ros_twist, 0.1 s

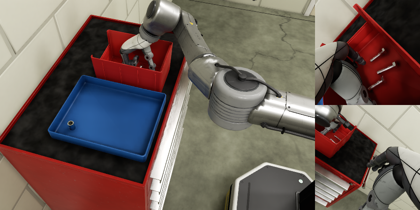R 518 -265 249, 0 0 -100, 100 0 0, 104, tips 9 -10 133, 25 112 135, 7 113 135, -11 113 131. L 777 -34 59, -17 14 -98, -99 1 17, 68, tips 9 6 134, 16 -110 135, 7 -47 77, -11 -43 70. Camera 548 603 724, 15 -60 -79, -96 -27 2

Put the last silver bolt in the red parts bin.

right_twist: {linear: {x: 0.000, y: 0.000, z: 0.000}, angular: {x: 0.00, y: 0.00, z: 0.00}}
right_gripper: {position: 0.104}
right_thumb: {thumb_x: 0.000, thumb_y: 0.000, thumb_z: 0.000}
right_index: {index_x: 0.000, index_y: 0.000, index_z: 0.000}
right_middle: {middle_x: 0.000, middle_y: 0.000, middle_z: 0.000}
right_ring: {ring_x: 0.000, ring_y: 0.000, ring_z: 0.000}
left_twist: {linear: {x: 0.001, y: -0.002, z: 0.161}, angular: {x: 0.00, y: 0.00, z: 0.00}}
left_gripper: {position: 0.073}
left_thumb: {thumb_x: 0.000, thumb_y: 0.000, thumb_z: 0.000}
left_index: {index_x: 0.000, index_y: 0.000, index_z: 0.000}
left_middle: {middle_x: 0.000, middle_y: 0.000, middle_z: 0.000}
left_ring: {ring_x: 0.000, ring_y: 0.000, ring_z: 0.000}
